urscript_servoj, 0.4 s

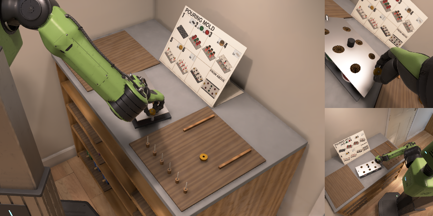R joints -36 46 102 -48 80, 277 -455 64, -1 1 -100, 69 -72 -1, 21, tips 15 28 124, 24 63 125, 6 64 124, -10 40 63. Torso joints 936. Base. Camera -799 -543 1120, 72 3 -69, 5 -100 1
servoj([-0.6320, 0.8028, 1.7764, -0.8335, 1.3959])
rq_move(200)
set_thumb([0.015, 0.028, 0.124])
set_index([0.024, 0.063, 0.125])
set_middle([0.006, 0.064, 0.124])
set_ring([-0.010, 0.040, 0.063])
set_torso([0.936])
set_base([0.000, 0.000, 0.0000])

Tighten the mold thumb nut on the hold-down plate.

servoj([-0.3889, 0.6409, 1.7465, -1.4338, 1.8004])
rq_move(240)
set_thumb([0.018, 0.057, 0.113])
set_index([0.021, 0.049, 0.120])
set_middle([0.005, 0.052, 0.120])
set_ring([-0.010, 0.040, 0.059])
set_base([0.000, 0.000, 0.0002])
